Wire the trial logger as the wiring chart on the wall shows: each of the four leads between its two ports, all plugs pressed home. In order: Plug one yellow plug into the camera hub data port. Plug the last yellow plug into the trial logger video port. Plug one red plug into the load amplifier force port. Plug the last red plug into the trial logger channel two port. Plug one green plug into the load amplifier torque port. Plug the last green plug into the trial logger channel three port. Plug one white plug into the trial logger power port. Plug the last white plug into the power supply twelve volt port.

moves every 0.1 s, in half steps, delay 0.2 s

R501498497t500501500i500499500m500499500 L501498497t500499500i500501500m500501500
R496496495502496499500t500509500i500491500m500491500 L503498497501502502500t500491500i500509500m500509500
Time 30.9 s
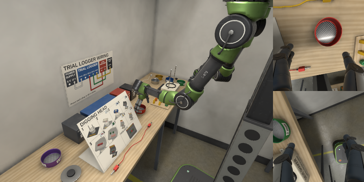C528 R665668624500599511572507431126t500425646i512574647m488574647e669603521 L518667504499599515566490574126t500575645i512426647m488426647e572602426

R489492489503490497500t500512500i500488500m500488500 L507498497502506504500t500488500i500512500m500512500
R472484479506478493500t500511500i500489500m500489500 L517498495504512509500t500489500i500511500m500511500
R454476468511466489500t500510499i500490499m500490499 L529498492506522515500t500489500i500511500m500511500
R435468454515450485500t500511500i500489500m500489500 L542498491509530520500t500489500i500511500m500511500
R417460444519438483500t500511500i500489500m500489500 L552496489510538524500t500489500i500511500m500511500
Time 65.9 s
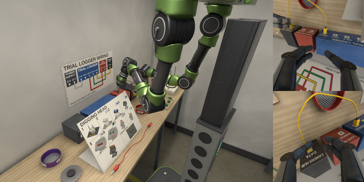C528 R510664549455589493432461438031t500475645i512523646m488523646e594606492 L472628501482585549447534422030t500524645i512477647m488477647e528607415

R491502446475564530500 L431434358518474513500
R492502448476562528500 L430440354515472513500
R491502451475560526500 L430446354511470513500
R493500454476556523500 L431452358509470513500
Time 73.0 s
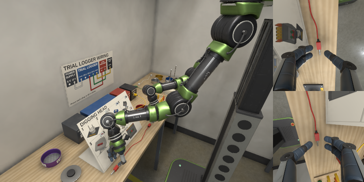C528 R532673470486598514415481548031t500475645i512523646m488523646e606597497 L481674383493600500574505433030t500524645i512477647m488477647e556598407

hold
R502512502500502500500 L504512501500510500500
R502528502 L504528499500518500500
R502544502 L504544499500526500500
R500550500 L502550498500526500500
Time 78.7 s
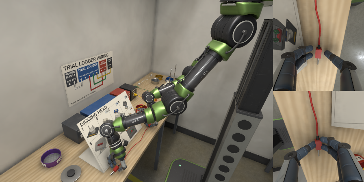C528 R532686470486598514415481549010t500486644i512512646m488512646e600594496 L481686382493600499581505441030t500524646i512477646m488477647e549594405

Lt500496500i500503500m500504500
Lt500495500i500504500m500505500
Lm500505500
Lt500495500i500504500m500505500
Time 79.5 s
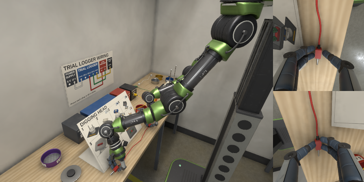C528 R532686470486598514415481549010t500486644i512512646m488512646e600594496 L481686382494600499581504442017t500517645i512483646m488485647e548594405

Lt500501500i500504501m500500499
Lt500489495i500507497m500509496
Lt500478489i500516493m500518492
Lt500469482i500522488m500525488
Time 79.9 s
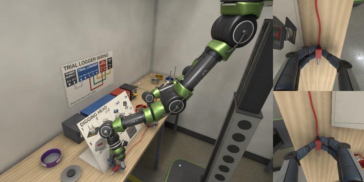C528 R532686470486598514415481549010t500486644i512512646m488512646e600594496 L481686382494600499581505442013t500516645i512486647m488487647e548594405

Lt500471483
Lt500472484
Lt500473485i500522489
Lt500478489i500518492m500520491
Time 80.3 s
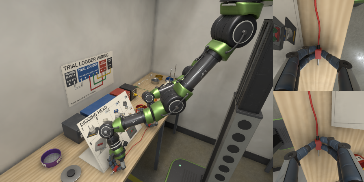C528 R532686470486598514415481549010t500486644i512512646m488512646e600594496 L481687382493600499581505442010t500513644i512486646m488487646e548594405

Lt500481491i500516493m500517492
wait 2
R504490499 L504488501
R504480497 L507478505
R503466495 L507464507500500502500
R501454496500498502500 L511454512500502502500
R500442498499494504500t500517493 L516444521499506504500
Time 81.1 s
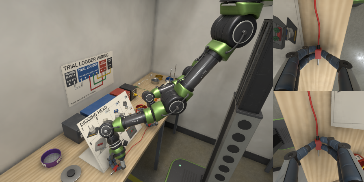C528 R532684470486598514415481549010t500486644i512512646m488512646e602595496 L481685383493600499581505442010t500513644i512486646m488487646e550595405

R495432507498490511500 L521438535499512506500
R490424522500480518500 L530436559498524513500t500480491i500517492m500519492
R485420540501470526500 L539438582498534519500t500477489i500520491m500521491
R478416555505460536500t500521490i500481491m500483492 L550440608495546525500t500475486i500522489m500523489
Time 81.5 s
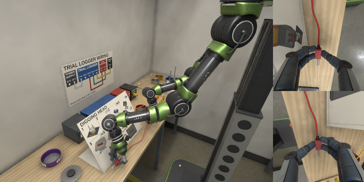C528 R531675470481597512414478545010t500485644i512512646m488512645e607597497 L483676387490600499578507438010t500513644i512486646m488487646e559600408

R476414566510452541500t500524488i500479489m500481491 L557442625494556530500t500473485i500523488m500524488
R474410573517448544500t500526486i500477488m500479490 L562442639492562532500
R474408574523446542500 L563444644493566534500
R474406574526444540500 L564444648493568534500
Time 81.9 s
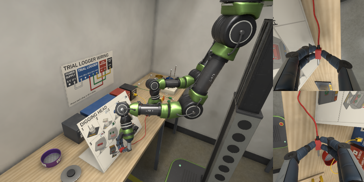C528 R526662479460591508412460524009t500485644i512512646m488512645e616602502 L490667404476597500558514420009t500513644i512486646m488487646e579606413

R476406574532446537500 L565444650491568535500
R478404574535446532500 L565442650491568535500
R480404571538448527500 L565442650489568535500
R481402571541448522500 L564442648489566535500
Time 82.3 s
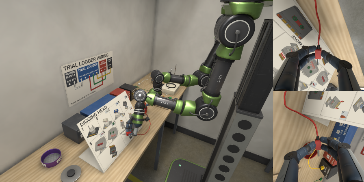C528 R521648490441580506420441492009t500486644i512512646m488512645e624605505 L498659427461592506524516404009t500513644i512486646m488487646e598608412

R483402569544450518500 L564442648487566535500
R485402566545452513500 L564442648487566535500
R485402566545454509500 L566444648487564535500
R486404564546458505500 L565444644486562533500
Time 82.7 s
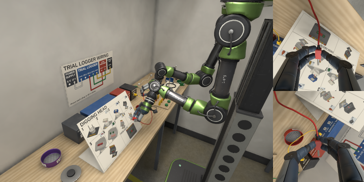C528 R518633500431572505433438459009t500486644i512512646m488512645e626605507 L507650450448584515488510401009t500513644i512486646m488487646e606607406

R488406562543460502500 L562446639486560533500
R491414555541464500500 L556450626486554531500
R491424549536470499500 L551456612487548529500
R496438540531476500500 L543464591489538525500
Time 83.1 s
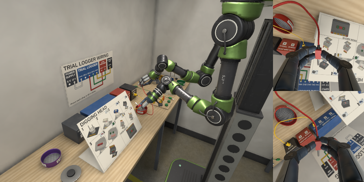C528 R515619510428570505446449432009t500486644i512512646m488512645e624605507 L516642471441576526457497410009t500513644i512486646m488487646e605607401

R496450531524482499500t500521491i500481491m500483493 L535472573491530518500
R500468520516488499500t500517493i500484493m500485494 L523482546494520511500t500479490i500519491m500520491
L513488526t500482492i500517492m500518492
Rt500518492
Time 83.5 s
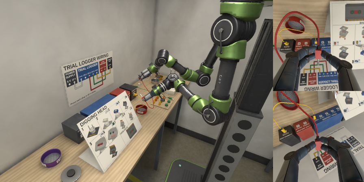C528 R514611515428569506455460420010t500485644i512512646m488512646e622605508 L521637484438571532443487419009t500513644i512486646m488487646e602607402

R502496500
hold
hold
hold
hold
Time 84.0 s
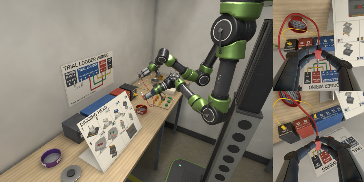C528 R514610516428569507456462419010t500485644i512512646m488512646e622604508 L522636485438571533441486420010t500514644i512486646m488487646e602607402

R502498498 L502500498
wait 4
R502502500 L504502499
R502512500e500512500 L504512499e500512500
R502526500e500526500 L504526499e500526500
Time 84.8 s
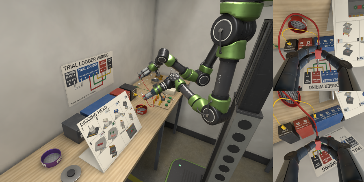C528 R514610516428569507456462419010t500485644i512512646m488512646e622604507 L522636485438571533441486420010t500514644i512486646m488487646e602607402

R504542499e502544500 L502542500e500542500
R502556500e504554501 L502558500e500552500
R502564500e504558501 L502566500e500558500
R502568500e504560501 L502568500e500560500
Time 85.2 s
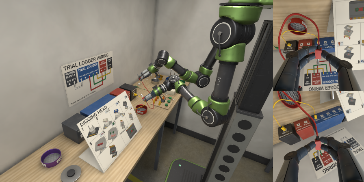C528 R514615516428569507456462419010t500485644i512512646m488512646e622609508 L522642485438571533441486420010t500514644i512486646m488487646e602612402

R502564500e504560501 L502562500e500560500
R504560499e502560500 L502560500e500560500
R504558499e500560500 L502558500e500560500
R504558499e500560500 L502558500e500560500
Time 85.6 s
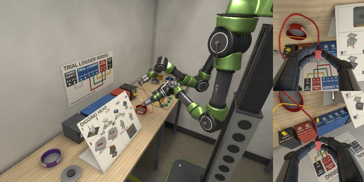C528 R514625516428569507456462419010t500485644i512512646m488512646e623618508 L522652485438571533441486420010t500514644i512486646m488488646e602621402

R502558500e500560500 L502558500e500560502
R502556500e500560500 L502556500e500560502
R502556500e500560500 L502558500e500560502
R502556500e498560500 L502556500e500560502
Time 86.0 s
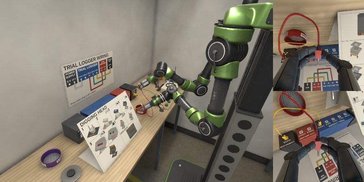C528 R514634516428569507456462419010t500485644i512512646m488512646e623627508 L522661485438571533441486420010t500514644i512486646m488488646e602630402

R502558500e500560500 L502558502e500560502
R502556500e498560500 L502556502e500560502
R502548500e496558499 L502548500e500560502
R502536500e494550499 L502536500e500550502
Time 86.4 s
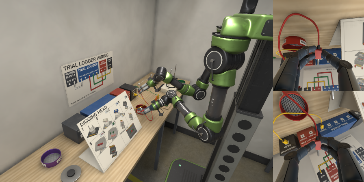C528 R514643516428569507456462419010t500485644i512512646m488512646e623636508 L522670485438571533441486420010t500514644i512486646m488487646e602639402

Lt500482493
hold
hold
hold
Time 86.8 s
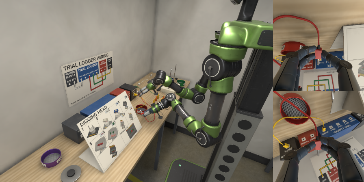C528 R514648516428569507456462419010t500485644i512512646m488512646e622642507 L522674485438571533441486420010t500514645i512487646m488488646e602645402

R499504504494500501500 L498500502495500497500
R493510507486498501500 L491496508491502494500
R485522515471496500500 L479492518479502486500
R474534523457494498500 L465490529467504480500
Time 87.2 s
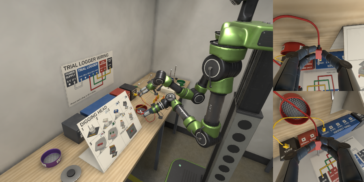C528 R514648516428569505456460420010t500485644i512512646m488512646e622643508 L521674485439572532441485421010t500515645i512487645m488488646e602646403

R466544533442492495500 L451488538455504470500
R461552538430492496500t500520491i500483492 L442488544450504463500
R457554539424494495500t500523489i500481491m500482492 L431486542448502455500t500479491i500518492m500518492
R456552537421498493500t500525487i500478489m500480490 L422488540451498451500t500477488i500520490m500520490
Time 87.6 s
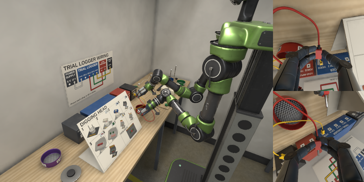C528 R509654519430569484457441431010t500485644i512512646m488512646e619642512 L515674490449584518437478425010t500515645i512487645m488488646e595646418

R458550533424500489500t500526486m500479490 L411494532453490446500t500474486i500522489m500522489
R461548528432500485500 L401498524456482443500t500473485i500523488m500523488
R465546519453494481500 L394504509458474445500
R469544510475486478500 L391506497461468449500
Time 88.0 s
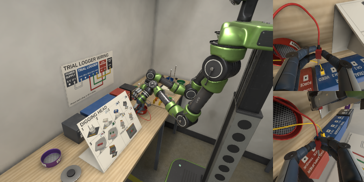C528 R502663524434562457454422458009t500486644i512512646m488512646e611638520 L503674495474596494433477429009t500514645i512487645m488488646e578640441

R476540503504476477500 L392508481466468460500
R481536496526464477500t500523488i500479490m500481491 L394506468471474475500
R486530493542456477500t500518493i500484493m500486494 L399504453484482489500
R490526492549452478500t500520490i500482491m500483492 L406502445498492502500
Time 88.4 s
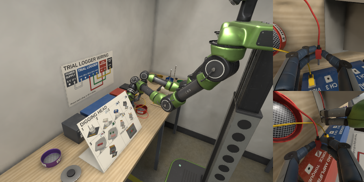C528 R498670525446566447449425459009t500486644i512512646m488512646e602633524 L486675493500596473440479423009t500514645i512487645m488488646e556623458

R493520493549456480500t500523488i500479490m500481491 L419500443512498510500
R495516497544462483500t500526486i500477489m500479490 L436496445519502513500
R498512498535470489500 L456494454519502513500t500479490i500519491m500519491
R500508500523478493500t500521490i500482491m500483492 L473492465514502511500t500482492i500517492m500517492
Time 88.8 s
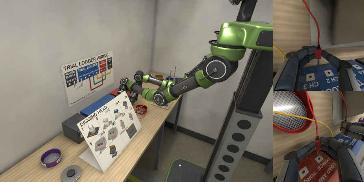C528 R496674524465582455455443431009t500485644i512512646m488512646e593628521 L473676485500597474443479421009t500514645i512487645m488488646e548619456

R500504502515486495500t500518493i500484493m500486494 L487494478
hold
Rt500518492
hold
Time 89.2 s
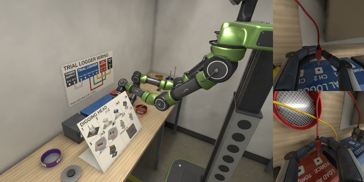C528 R496675525473588461461453421010t500485644i512512646m488512646e590626520 L469675481495598480443481420010t500514645i512487645m488488646e550623451

hold
hold
R500498500 L500498500501500504500
R498498502502500500500 L498498502500500508500
R493498505504500499500 L495500505498500513500
